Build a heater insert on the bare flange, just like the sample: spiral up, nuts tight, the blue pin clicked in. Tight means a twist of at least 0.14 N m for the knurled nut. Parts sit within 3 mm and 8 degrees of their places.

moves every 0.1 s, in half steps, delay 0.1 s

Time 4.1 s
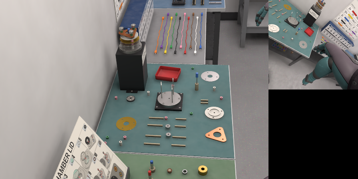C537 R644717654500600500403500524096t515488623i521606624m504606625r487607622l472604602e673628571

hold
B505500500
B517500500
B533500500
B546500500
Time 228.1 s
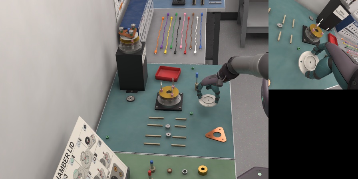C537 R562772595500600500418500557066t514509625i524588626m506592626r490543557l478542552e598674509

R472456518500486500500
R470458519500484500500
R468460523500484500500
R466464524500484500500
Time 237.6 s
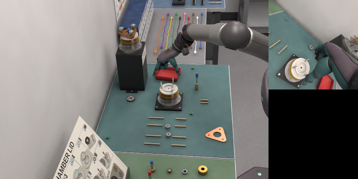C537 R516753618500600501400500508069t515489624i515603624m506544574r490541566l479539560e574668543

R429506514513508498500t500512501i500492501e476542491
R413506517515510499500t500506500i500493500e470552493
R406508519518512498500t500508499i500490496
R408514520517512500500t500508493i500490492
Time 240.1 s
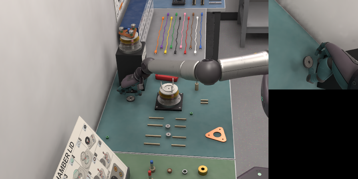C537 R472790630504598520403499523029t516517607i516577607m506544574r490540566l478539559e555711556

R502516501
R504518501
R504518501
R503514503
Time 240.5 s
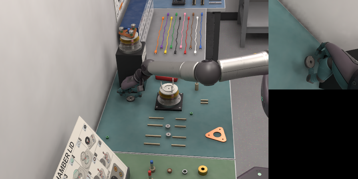C537 R472793630504598520403500523029t516517607i516577607m506544574r490540566l478539559e555712556

R502512501
hold
hold
hold
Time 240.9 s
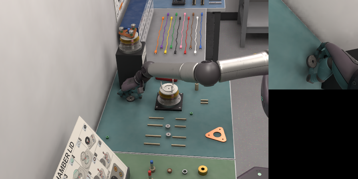C537 R472795630504598520403499523029t516517607i516577607m506544574r490540566l478539559e555713557

hold
R504500501
R503502503
hold
R501502503
R502502501
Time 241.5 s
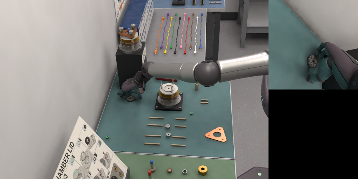C537 R472796630504598520403499523029t516517607i516577607m506544574r490540566l478539559e555713557

R502504501
hold
R502502501
R502502501
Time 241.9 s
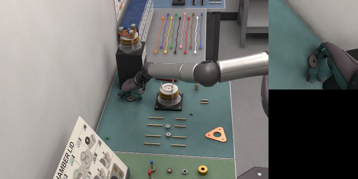C537 R472796630504598520403499523029t516517607i516577607m506544574r490540566l478539559e555714557

hold
R504504501
hold
R502498501i500500501
Ri500500501
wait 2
Ri500501501
hold
R504500501t501505500i501495501
Ri501495500
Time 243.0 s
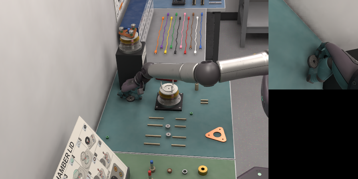C537 R472796630504598520403499523027t516517607i516577608m506544574r490540566l478539559e555714557

Ri501495500
Rt500500499i500499499
Rt500502499i500497499m500500499r500500499l501500499
Rt500505499i500494498m500500497r500500497l501500497
hold
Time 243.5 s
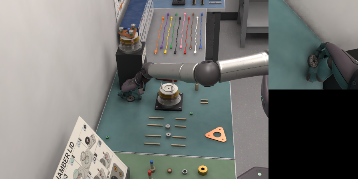C537 R472797630504598520403499523024t516520606i516574607m506544573r490540565l479539558e555714557

Rt501506499i501494499m500500497r500500497
Ri501494499m500500497r500500497l501500498
R502502501m500500497l501501498
Rm500500497r500500497l500501498
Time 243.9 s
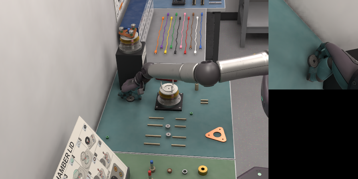C537 R472797630504598520403499523023t516520606i517573607m506544569r490540561l480540555e555714557

Rm500500497l500500498
R502500501m500500497r500501497l500500498
hold
Rm500500497r500501498l500501498
R504502501
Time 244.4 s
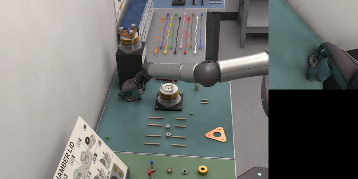C537 R472797630504598520403499523023t516520606i517573607m506544565r490541558l479540552e555714557

hold
Rm500501499r500501499l500501499
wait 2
R502498501r499501499
R502494501
R502488501
R504482501
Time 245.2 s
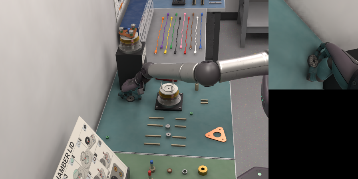C537 R472796630504598520403500523024t516520607i517573607m506545563r490543556l478542551e555713557

R504478501
R503476503
R501474503
R502476501
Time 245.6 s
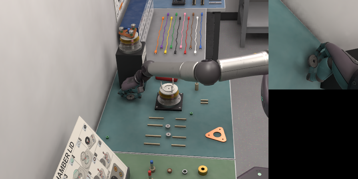C537 R472793630504598520403499523024t516520607i517573607m506545563r490543556l478542551e555711556

R502484501
hold
hold
hold
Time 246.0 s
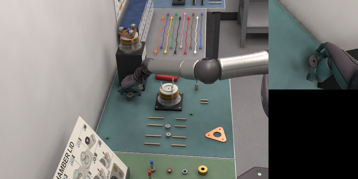C537 R472790630504598520403499523023t516520607i517573607m506545563r490543556l478542551e555710556

R504488501
R506476500
R508456496e505482487
R510442495
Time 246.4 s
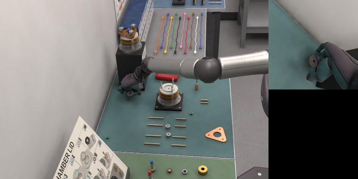C537 R473787630504598520403499523023t516520607i517573607m506545563r490543556l478542551e556708555

R515432493
R520426492
R529430491500502500500
R538432490500504500500e517458466
